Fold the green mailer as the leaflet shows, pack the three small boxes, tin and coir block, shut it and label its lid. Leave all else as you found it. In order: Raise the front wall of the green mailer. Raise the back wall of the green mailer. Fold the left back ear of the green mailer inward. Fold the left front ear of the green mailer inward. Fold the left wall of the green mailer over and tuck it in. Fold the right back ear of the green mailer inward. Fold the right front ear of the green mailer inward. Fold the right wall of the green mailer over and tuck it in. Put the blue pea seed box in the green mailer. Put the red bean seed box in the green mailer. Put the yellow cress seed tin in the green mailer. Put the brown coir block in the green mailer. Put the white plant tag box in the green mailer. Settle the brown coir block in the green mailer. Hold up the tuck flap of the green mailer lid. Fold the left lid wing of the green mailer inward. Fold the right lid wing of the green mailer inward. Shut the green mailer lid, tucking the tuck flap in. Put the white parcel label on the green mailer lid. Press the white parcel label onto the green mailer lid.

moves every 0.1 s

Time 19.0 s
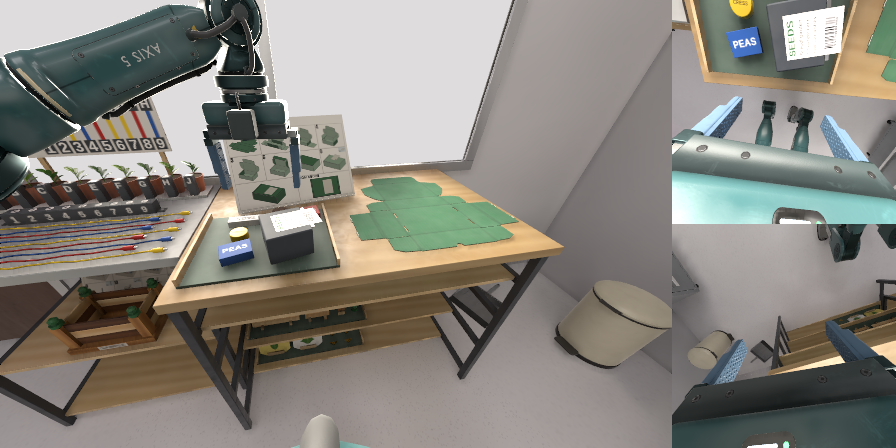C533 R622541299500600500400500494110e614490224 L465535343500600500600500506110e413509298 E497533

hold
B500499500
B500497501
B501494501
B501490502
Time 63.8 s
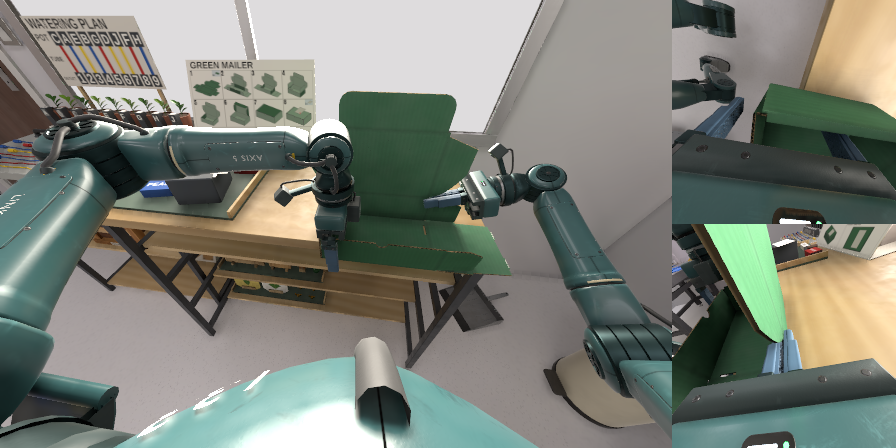C543 R547575356406531513514501599003e598579277 L498585332504600502515498599107e422530320 E508543

L488501505499521504494
L488501507502526501500
L490501508504526501483
L492502510506525501500
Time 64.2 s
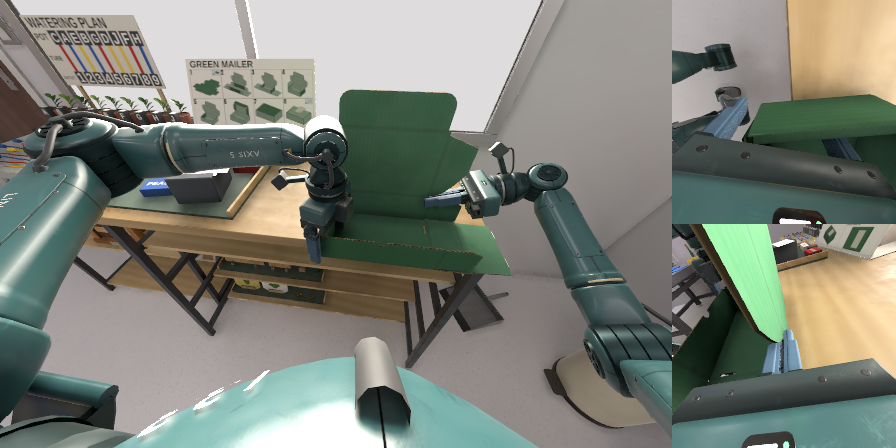C543 R547574356406531513514501599003e598579277 L493585335500600503548498588092e420530319 E508543

L494502513508524500482
L496501514510524501500
L497500514512524502483
L498499513512524503500
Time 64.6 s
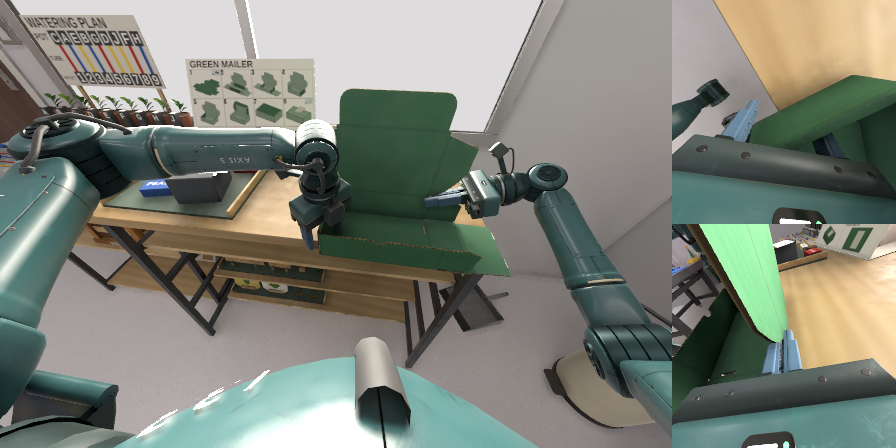C543 R547574356406530514515501599003e598579276 L491585340502599517577488563065e416530318 E508543

L499498513512523504483
L501497512513523505500
L502497511514522506482
L503496509514522506500
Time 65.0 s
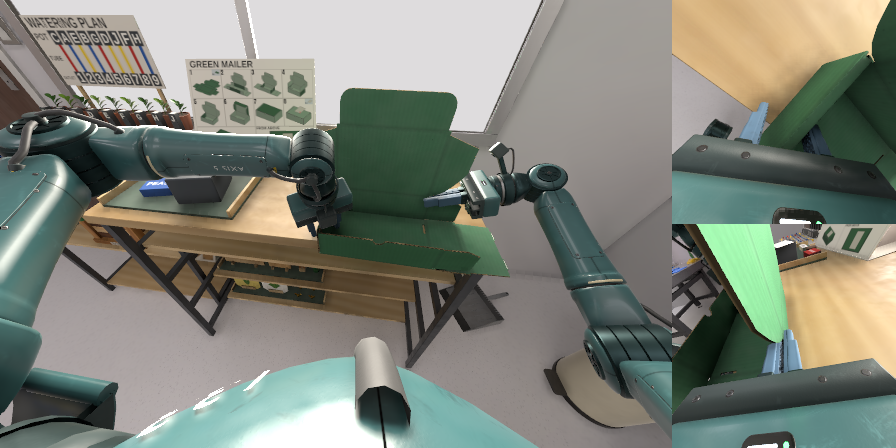C543 R547574356406530514515501599003e598580276 L491584345504594535594485529040e415528318 E508543

L503496509513521507482
L503496507513520508500
L504497505512518508483
L505497504510514507500
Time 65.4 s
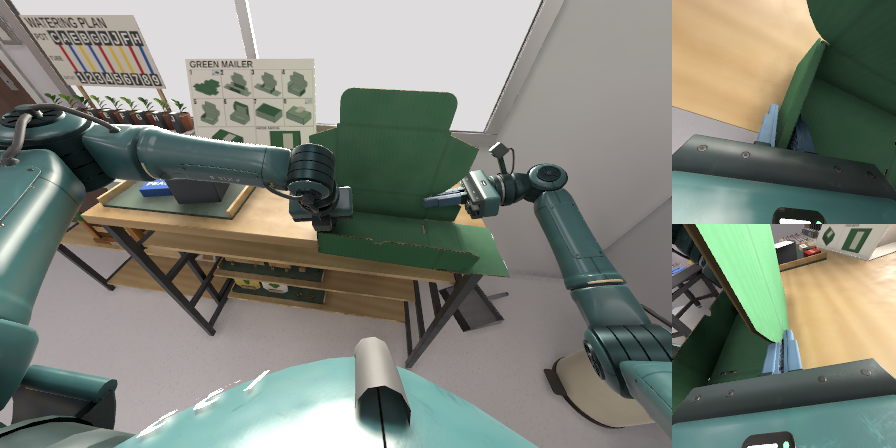C543 R547574356406530514515501599003e598580276 L493583348506586550600494497014e415526318 E508543

L506498503508511505500
L506502502506506503500e507497502
L504507501e506499502
L503511500
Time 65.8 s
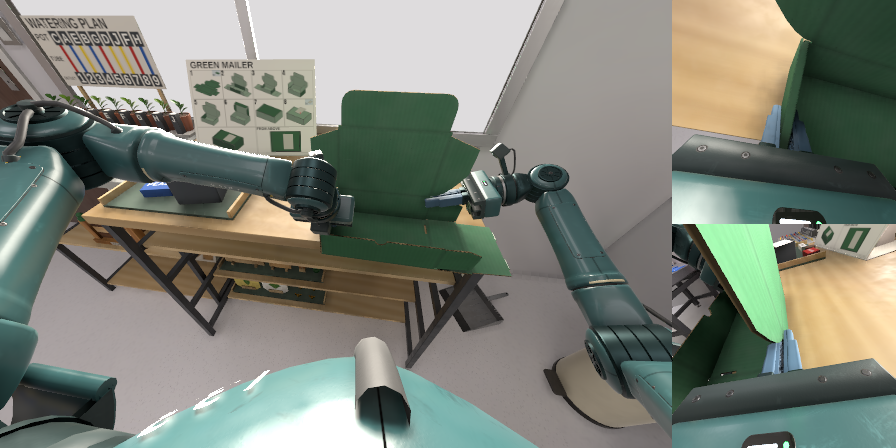C543 R548575356406531515515500599003e599579276 L494583349508582557599500486011e416525318 E508543

L503515500
L503517499
L503520499499499501495
L502520500499499501495
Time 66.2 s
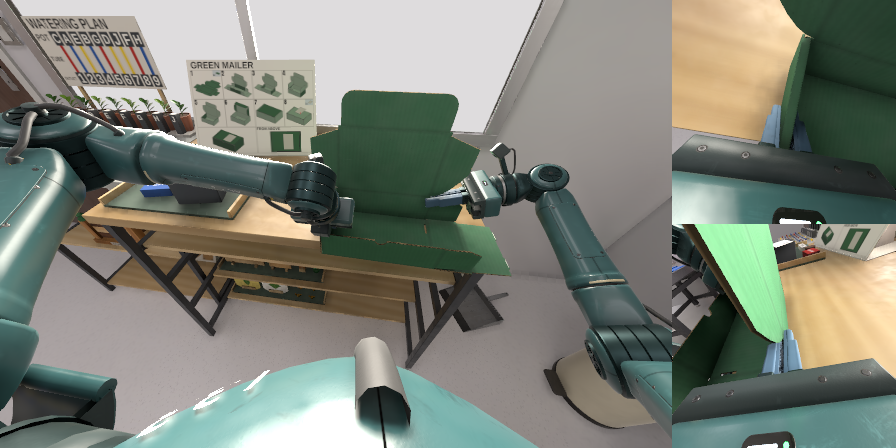C543 R548574356406531515516500599003e599579277 L494584349509582557599499485011e416526318 E508543

L502518500500499501494
L503518500500498501495
L503518500500498500495
hold
L503518500500498501515
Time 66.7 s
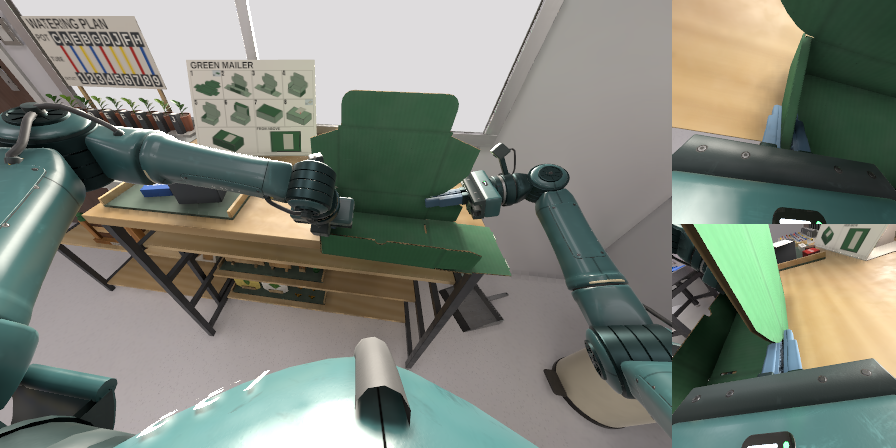C543 R548574356406531515516500599003e599579277 L494584349509582556599500485009e416526318 E508543

L502518500501498503511
L501517501502498505500
L500516502502498506500
L500515502503498506500
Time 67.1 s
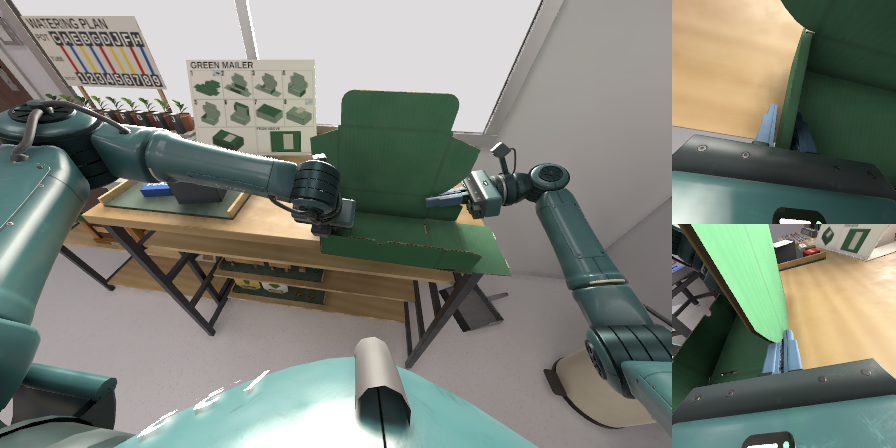C543 R548574356406531515515500599003e599579277 L493585349504583555599505485020e417525319 E508543

L500515502503498505500
hold
hold
hold
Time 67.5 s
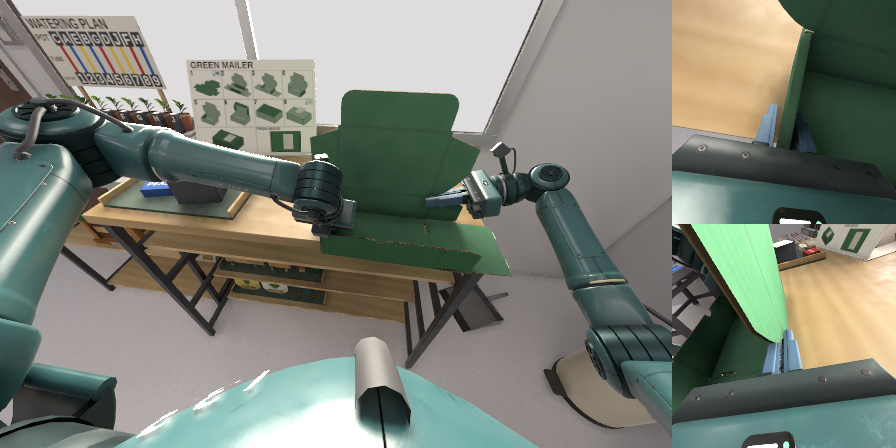C543 R548574356406531515515500599003e599579277 L493585349503583556598507484020e418525319 E508543

hold
hold
hold
hold
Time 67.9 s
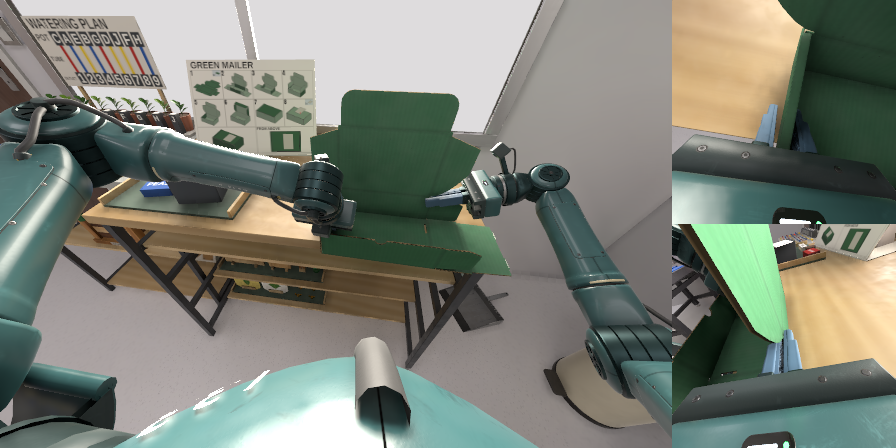C543 R548574356406531515515500599003e599579277 L493585349503583556598507484020e418525319 E508543

hold
hold
hold
hold
L503510502502497499500
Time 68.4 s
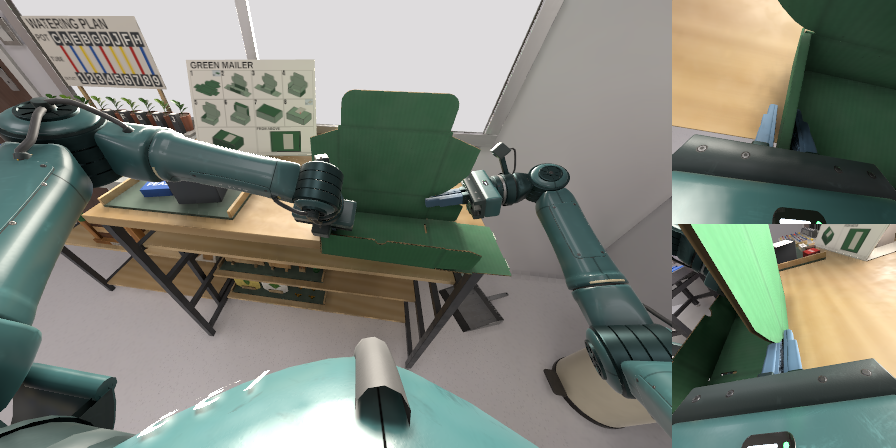C543 R548574356406531515515500599003e599579277 L493585349503583556598507484020e419525319 E508543

L504505502502497496500
L504500501502498495500
L503497501502498495500
L502498501502498497480
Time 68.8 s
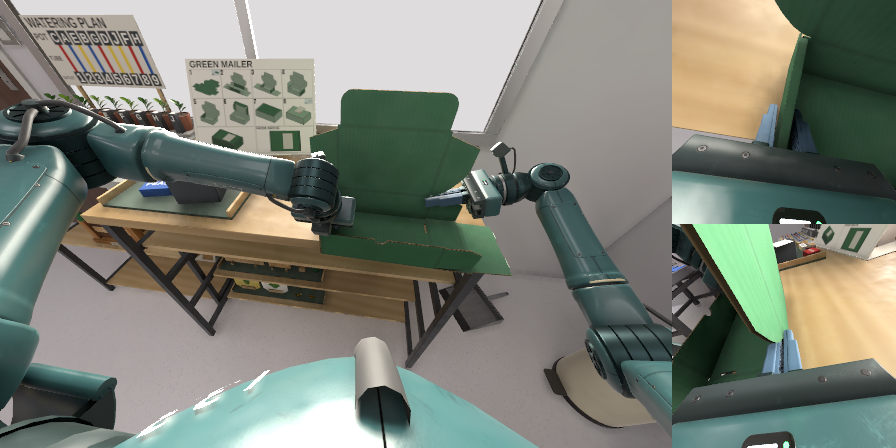C543 R548574356406531514515500599003e599579276 L494584349508583556599501485020e416525318 E508543

hold
hold
L502500500
hold
hold
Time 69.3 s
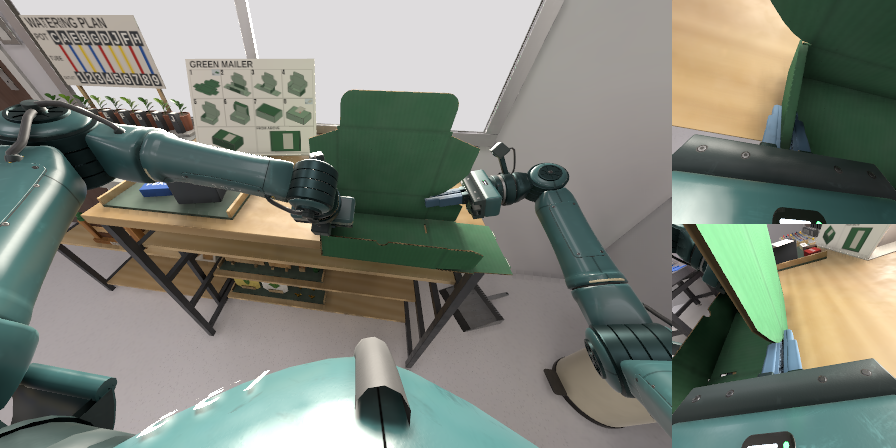C543 R548574356406531514515500599003e599579276 L494583349508582557599500486009e416525318 E508543

R498503500500500500514
R498503500500500500512
hold
hold
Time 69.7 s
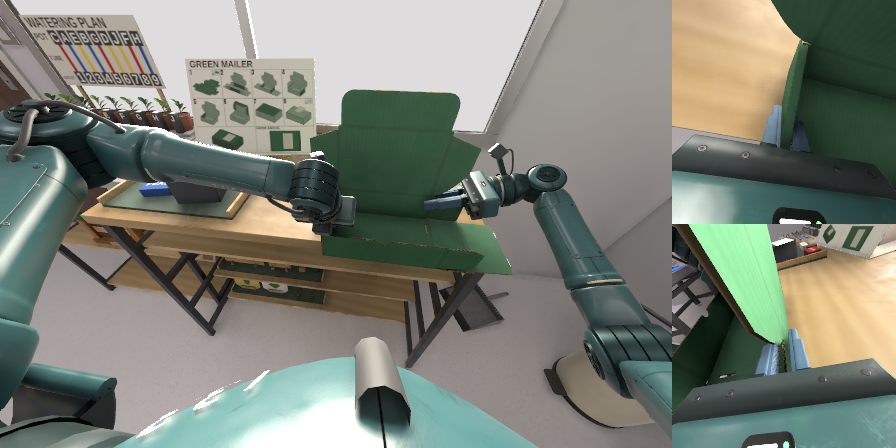C543 R547575356406531514515500599015e598580276 L495583349508582557599500486009e417525318 E508543

R510500498500500498500
R529503495499501494500 L500501500
R543504494498501491500
R547505493498501490500
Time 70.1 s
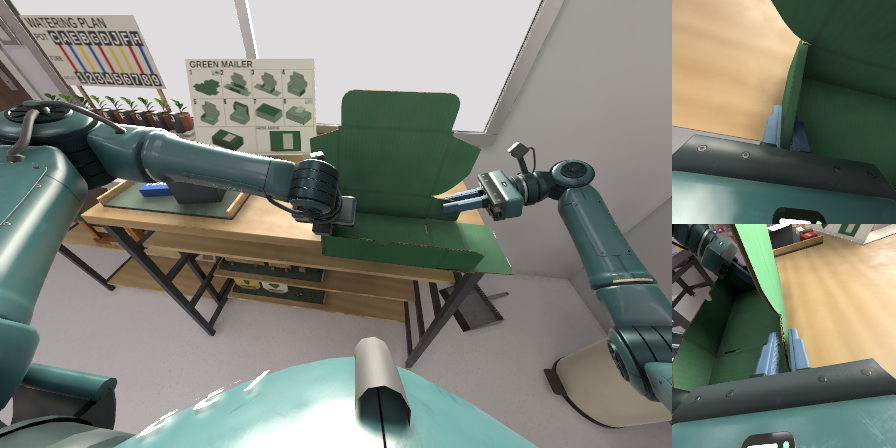C543 R561576354409540514516500599015e603576275 L495583349508582557599500486009e417525318 E508543

R544505494498501491500 L500501497
R542506497499501492500 L501501492500501500500
R533507505499501494486 L501501491
R519507515 L501501495
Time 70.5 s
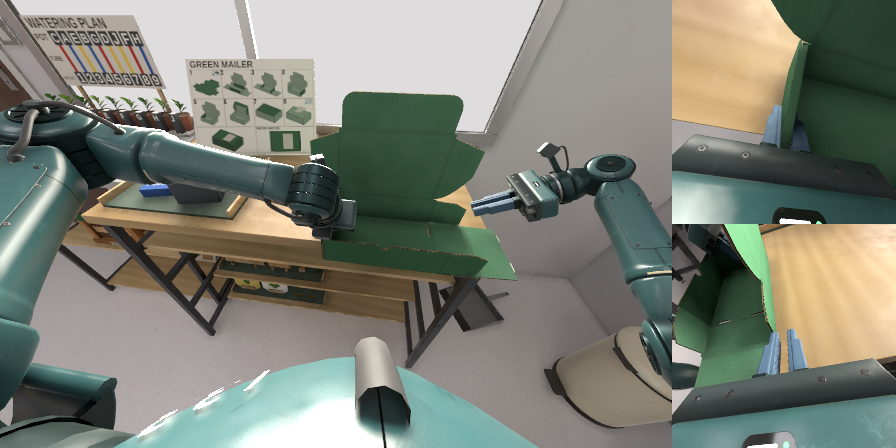C543 R577579355414549515517500598007e608570274 L495584346508582557599500486009e417525318 E508543

R507506516
R502503509
L500501500
hold
hold
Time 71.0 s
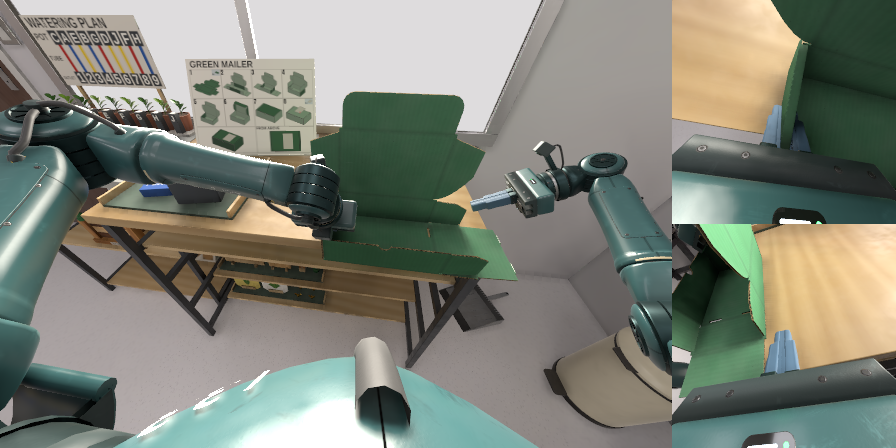C543 R578580358414550515517500599000e606567279 L495584346509582557599500486009e417525318 E508543

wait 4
R499499499
hold
hold
hold
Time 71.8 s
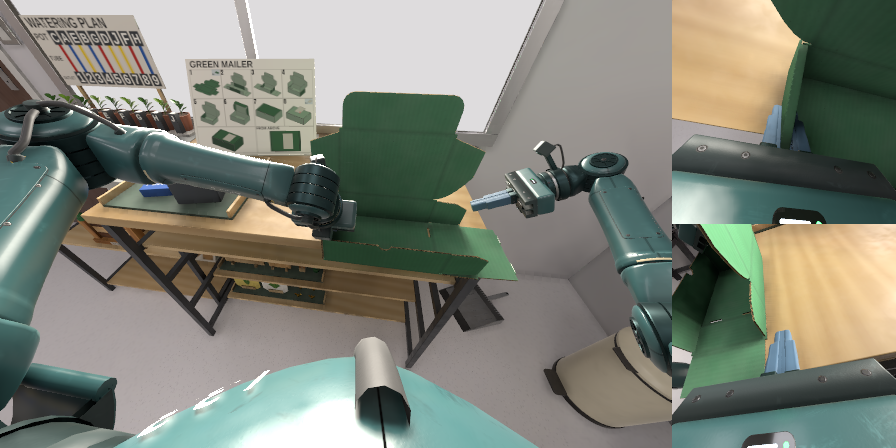C543 R578580358414550515517500599000e606567278 L495584346509582557599500486009e417525318 E508543

R482503505500499500500
R466506507
R464505499500499499500
R473502488
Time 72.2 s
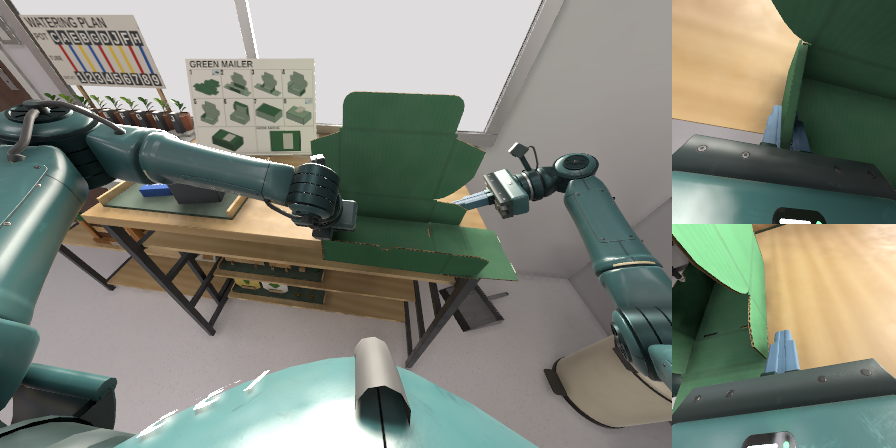C543 R565581358415550514516500599000e603571279 L495584346509582557599500486009e417525318 E508543

R487501477
R498501471500503501500
R496501471500508500500
R487502474500513500500
